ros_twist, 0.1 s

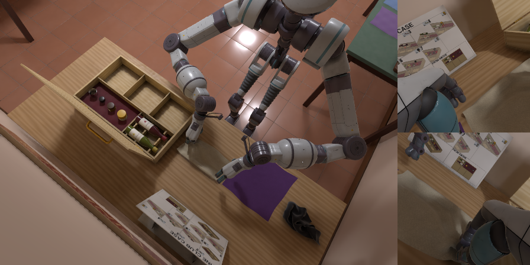R 673 -95 842, 1 0 -100, 100 7 1, 0, tips 21 49 154, 30 61 154, 6 62 155. L 730 153 902, -4 -13 -99, -96 26 1, 70, tips 21 -13 153, 29 -103 155, 6 -103 155. Base. Camera 1156 166 2197, -36 -18 -91, -59 80 8

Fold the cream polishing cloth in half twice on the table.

right_twist: {linear: {x: -0.008, y: 0.001, z: 0.023}, angular: {x: 0.00, y: 0.00, z: 0.00}}
right_gripper: {position: 0.000}
right_thumb: {thumb_x: 0.000, thumb_y: 0.000, thumb_z: 0.000}
right_index: {index_x: 0.000, index_y: 0.000, index_z: 0.000}
right_middle: {middle_x: 0.000, middle_y: 0.000, middle_z: 0.000}
left_twist: {linear: {x: 0.000, y: 0.000, z: 0.000}, angular: {x: 0.00, y: 0.00, z: 0.00}}
left_gripper: {position: 0.070}
left_thumb: {thumb_x: 0.000, thumb_y: 0.000, thumb_z: 0.000}
left_index: {index_x: 0.000, index_y: 0.000, index_z: 0.000}
left_middle: {middle_x: 0.000, middle_y: 0.000, middle_z: 0.000}
cmd_vel: {linear: {x: 0.000, y: 0.000}, angular: {z: 0.00}}
